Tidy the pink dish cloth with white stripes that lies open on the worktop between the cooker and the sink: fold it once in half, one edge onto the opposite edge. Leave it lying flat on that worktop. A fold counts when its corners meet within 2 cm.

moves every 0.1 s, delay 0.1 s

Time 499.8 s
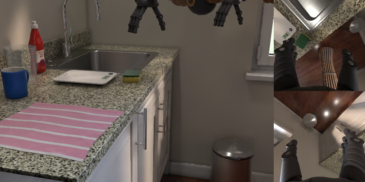C518 R613532646500600500414500450126t500425645i523574647m500574647r477574647e654502575 L511533586500600500586500550126t500576645i523426647m500426647r477426647e552502516

hold
Li500498499r500498499
Li500490495r500490495
Li500486493r500486493
Li500480489r500480489
Li500485491r500485491
Li500487491r500487491
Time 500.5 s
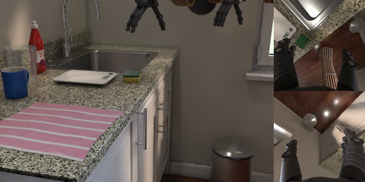C518 R613532646500600500414500450126t500425645i523574647m500574647r477574647e654502575 L511533586500600500586500550126t500576645i523413640m500426647r477413640e552502516

Li500491492r500491492
hold
Lt500499500i500496497m500501500r500496497
L499500496503500501500t500491500m500509500
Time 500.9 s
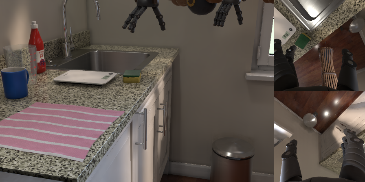C518 R613532646500600500414500450126t500425645i523574647m500574647r477574647e654502575 L511533586500600500586500550126t500576645i523400631m500426647r477400631e552502516

L498500489508500502500t500488500m500512500
R500499499 L497501483512500502500t500489500m500511500
L495502478514500503500t500491499m500511499
L493503471515500502500t500492500m500511500
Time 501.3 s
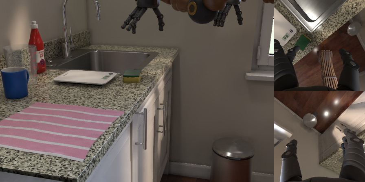C518 R613533646500600500414500450126t500425645i523574647m500574647r477574647e654502575 L511533583498600508586498550113t500567646i523397629m500436647r477397629e552511509

L491504463515501500500t500493500m500511500
L489505457511501499500t500494500m500512500
L488506453505501499500t500493500m500512500
L487506452501501498500t500493499m500512500
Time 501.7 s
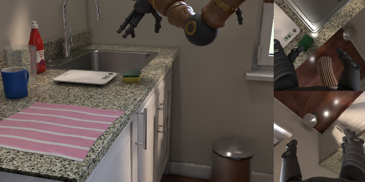C518 R613533646500600500414500450126t500425645i523574647m500574647r477574647e654502575 L506535567496595531587488548089t500557646i523397629m500450647r477397629e546524486

L487506451499500498500t500492499m500512500
L487507451497500498500t500491500m500512500
L487508452494501497500t500491500m500512500
L487508452492501497500t500490500m500511500
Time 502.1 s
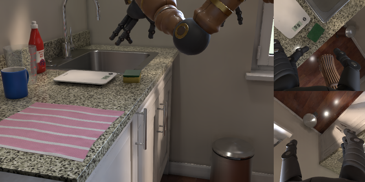C518 R613533646500600500414500450126t500425645i523574647m500574647r477574647e654502575 L501537548497595531587487548070t500551645i523397629m500463647r477397629e534524460

L487508452491501498500t500491500m500505500
L487508453491501499500t500489500m500504500
L488508453489500500500t500488500m500502500
L488508452488500500500t500488500m500502500
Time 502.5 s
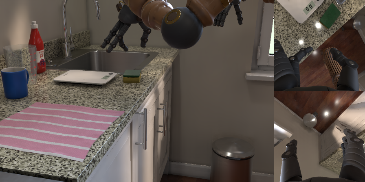C518 R613533646500600500414500450126t500425645i523574647m500574647r477574647e654502575 L495542524501598518587490548048t500540645i523397629m500473647r477397629e525515439

L488509452487500499500t500498499m500505499
L487510453487501498500t500491498i500502502m500516495r500502502
L487510453488501496500t500498500i500500499m500502500r500500499
L487511454489500495500t500490498i500502501m500509497r500502501
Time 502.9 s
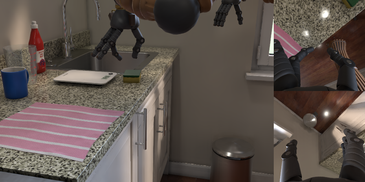C518 R613532646500600500414500450126t500425645i523574647m500574647r477574647e654502575 L490546502502600500587498549034t500531645i523398630m500479646r477398630e520504424

L487511454490500495500t500498501i500498498m500491503r500498498
L489510458491501495500m500493502
L490509463492501495500i500496496m500492502r500496496
L492508469493500496500i500496496r500496496
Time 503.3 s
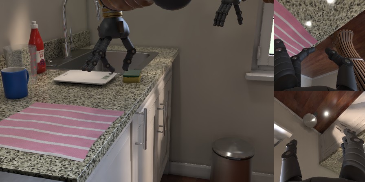C518 R613532646500600500414500450126t500425645i523574647m500574647r477574647e654502575 L484551482510598484588499548029t500526645i523401632m500479646r477401632e517491414

L493507475495500498500
L495504484497500499500
L498501493
hold
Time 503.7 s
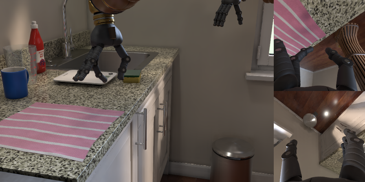C518 R613533646500600500414500450126t500425645i523574647m500574647r477574647e654502575 L481554471514596477588499548033t500526645i523401632m500476647r477401632e516485410

hold
L501501500
L503511500500500502500
L504522499501500504500
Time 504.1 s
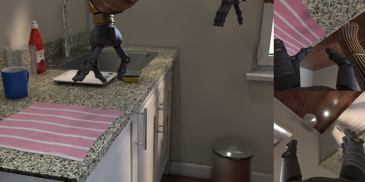C518 R613532646500600500414500450126t500425645i523574647m500574647r477574647e654502575 L481554470514596477588499548033t500526645i523401632m500476647r477401632e516485410

L505528499504501506500
L505528498507501507500
L503520497507500507500
L502510499507500505500
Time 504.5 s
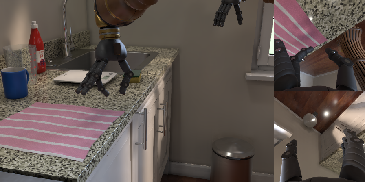C518 R613533646500600500414500450126t500425645i523574647m500574647r477574647e654502575 L483566470506598482588504548033t500526645i523401632m500476647r477401632e518486407

L502503501
L501500501502500501500
hold
L500500500500500500500
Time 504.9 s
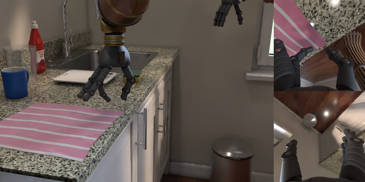C518 R613532646500600500414500450126t500425645i523574647m500574647r477574647e654502575 L483569470501599488588505548033t500526645i523401632m500476647r477401632e516477405

hold
hold
hold
hold
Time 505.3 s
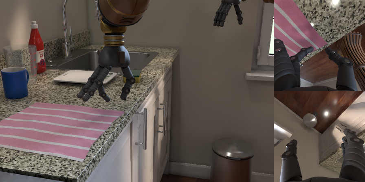C518 R613532645500600500414500450126t500425645i523574647m500574647r477574647e654502575 L483569470501599488588505548033t500526645i523401632m500476647r477401632e516477405

L500507499500500498500
L500515498501500497500
L501518498504500499500
L501516498506500501500
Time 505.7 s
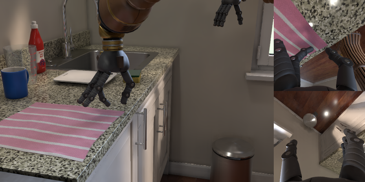C518 R613533646500600500414500450126t500425645i523574647m500574647r477574647e654502575 L483573469503599490588502548033t500526645i523401632m500476647r477401632e518484405

L500509498506500501500
L501503499505500502500
L501501500503500502500
hold
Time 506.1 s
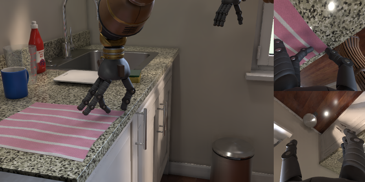C518 R613532645500600500414500450126t500425645i523574647m500574647r477574647e654502575 L483577469501600497588500548033t500526645i523401632m500476647r477401632e518479403

hold
hold
hold
L500501500
hold
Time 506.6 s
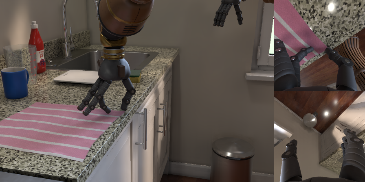C518 R613532646500600500414500450126t500425645i523574647m500574647r477574647e654502575 L483577469501600498588500548033t500526645i523401632m500476647r477401632e517477403

L500502500
L500502500
L501502500
L501502499
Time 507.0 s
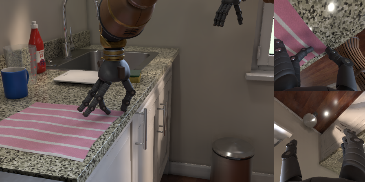C518 R613532646500600500414500450126t500425645i523574647m500574647r477574647e654502575 L483578469501600498588500548033t500526645i523401632m500476647r477401632e518480403

hold
hold
hold
L500502499t500495500i500497497m500505500r500497497
hold
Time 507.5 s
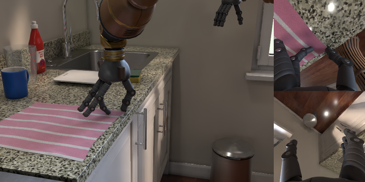C518 R613533646500600500414500450126t500425645i523574647m500574647r477574647e654502575 L484578469501600498588500548032t500526645i523401632m500476646r477401632e518480403

hold
Lt500495500m500504500
Lt500495500m500504500
Lm500504500
Lt500496500m500504500
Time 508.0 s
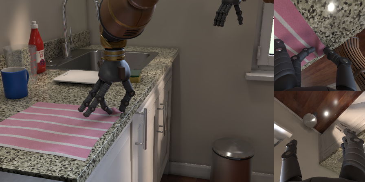C518 R613533646500600500414500450126t500425645i523574647m500574647r477574647e654502575 L484578469501600498588500548021t500520645i523401633m500481646r477401633e519481403

L500502499t500496500m500504500
Lt500496500m500504500
Lt500496501m500504501
Lt500496501m500504501
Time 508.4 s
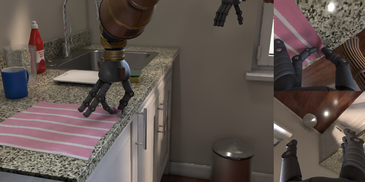C518 R613532646500600500414500450126t500425645i523574647m500574647r477574647e654502575 L484578469501600498588500548011t500515644i523401633m500486646r477401633e519481403

Lt500496501m500504501
Lt500495500m500505500
Lt500495500m500505500
Lt500495500m500505500
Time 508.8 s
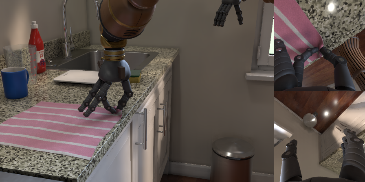C518 R613532646500600500414500450126t500425645i523574647m500574647r477574647e654502575 L484578469501600498588500548002t500511645i523401633m500491647r477401633e519481403

Lt500495500m500501500
Lt500495498i500497497m500508497r500497497
L500502499t500490495i500499500m500516493r500499500
Lt500486493i500503502m500522489r500503502
Li500505504r500505504
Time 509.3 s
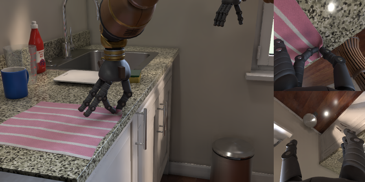C518 R613532646500600500414500450126t500425645i523574647m500574647r477574647e654502575 L484578469501600498588500548000t500509645i523402633m500491647r477402633e518480403

L500502499i500506505r500506505
Li500507505r500507505
hold
hold
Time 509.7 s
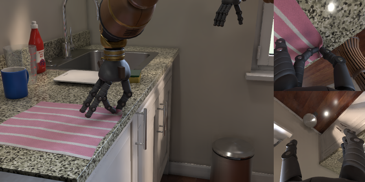C518 R613532646500600500414500450126t500425645i523574647m500574647r477574647e654502575 L484578469501600498588500548000t500509645i523408638m500492647r477408638e518480403

L498491495497498497500i500504503r500504503
L497480490493495495500i500505503r500505503
L495474487490494493500i500504502r500504502
L493470485488493491500i500500499r500500499
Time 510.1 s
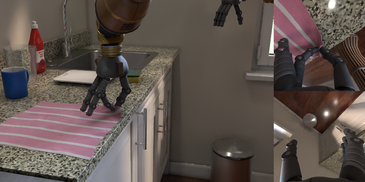C518 R613532645500600500414500450126t500425645i523574647m500574647r477574647e654502575 L483574467505600493586499551000t500509645i523413641m500492647r477413641e516475404

L488468483489490492500i500501500r500501500
L483472481490488494500i500504502r500504502
L473482480492486498500i500506503r500506503
L463492481496484503500
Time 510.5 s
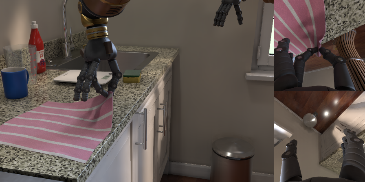C518 R613532646500600500414500450126t500425645i523574647m500574647r477574647e654502575 L479562460517597480579499561000t500509645i523415642m500492647r477415642e513472407

L458498482499484507500i500504501r500504501
L456499482501485510500i500503501r500503501
L457499484503486511500
L458499485505486510500
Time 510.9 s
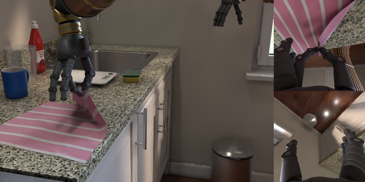C518 R613532646500600500414500450126t500425645i523574647m500574647r477574647e654502575 L460559451515597481559506580000t500509645i523422645m500492647r477422645e514477409

L459499486507486509500
L460499486507486508500
L464499488505486506500
L469500490502487504500
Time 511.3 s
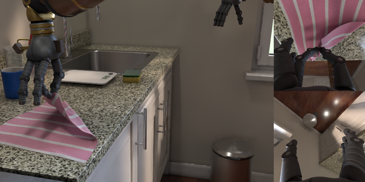C518 R613532646500600500414500450126t500425645i523574647m500574647r477574647e654502575 L444558445507599491542505591000t500509645i523422645m500492647r477422645e513481412

L472500491501486503500
L476499492500484502500
L482499492499484502500
L490499489498483502500
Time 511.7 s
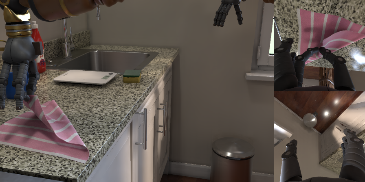C518 R613532646500600500414500450126t500425645i523574647m500574647r477574647e654502575 L429558440504600497517503598000t500509645i523423645m500492647r477422645e510487426

L496499485498482501500
L500498481499482501500
L504498477499482502500
L507498474499483501500
